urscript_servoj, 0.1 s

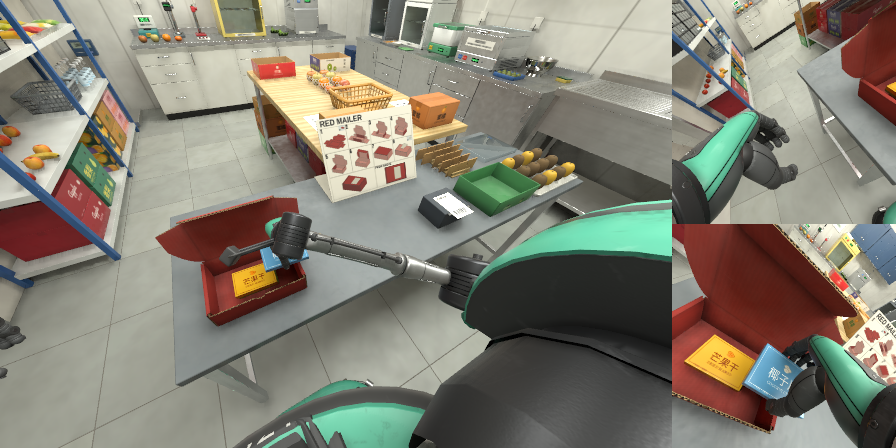R joints 28 31 -49 120 5 -87 56, 455 -82 124, 8 -1 -100, 100 -4 8, 70, tips 15 6 125, 21 92 127, 4 90 125, -13 90 122, -28 91 108. L joints -34 68 33 121 69 -56 23, 411 371 182, -2 -19 -98, -100 0 2, 36, tips 15 -21 124, 21 -72 125, 4 -73 125, -13 -73 122, -27 -75 110. Torso joints 313. Base. Head -28 44. Camera 98 -38 589, 60 -33 -73, -46 -89 3
servoj([0.4974, 0.5473, -0.8515, 2.0872, 0.0954, -1.5126, 0.9858]) # right
rq_move(69) # right
set_thumb([0.015, 0.006, 0.125]) # right
set_index([0.021, 0.092, 0.127]) # right
set_middle([0.004, 0.090, 0.125]) # right
set_ring([-0.013, 0.090, 0.122]) # right
set_little([-0.028, 0.091, 0.108]) # right
servoj([-0.6021, 1.1929, 0.5693, 2.1163, 1.2046, -0.9688, 0.3953]) # left
rq_move(159) # left
set_thumb([0.015, -0.021, 0.124]) # left
set_index([0.021, -0.072, 0.125]) # left
set_middle([0.004, -0.073, 0.125]) # left
set_ring([-0.013, -0.073, 0.122]) # left
set_little([-0.027, -0.075, 0.110]) # left
set_torso([0.313])
set_base([0.000, 0.000, 0.0000])
set_head([-0.4812, 0.7651])

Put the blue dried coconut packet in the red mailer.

servoj([0.5343, 0.4425, -0.9210, 2.0292, 0.0242, -1.5440, 1.0107]) # right
rq_move(109) # right
set_thumb([0.013, 0.024, 0.124]) # right
set_index([0.021, 0.091, 0.128]) # right
set_middle([0.005, 0.078, 0.124]) # right
set_ring([-0.012, 0.087, 0.122]) # right
servoj([-0.6016, 1.1928, 0.5713, 2.1175, 1.2052, -0.9704, 0.3958]) # left
set_middle([0.004, -0.072, 0.126]) # left
set_ring([-0.014, -0.074, 0.122]) # left
set_base([0.000, 0.000, -0.0001])
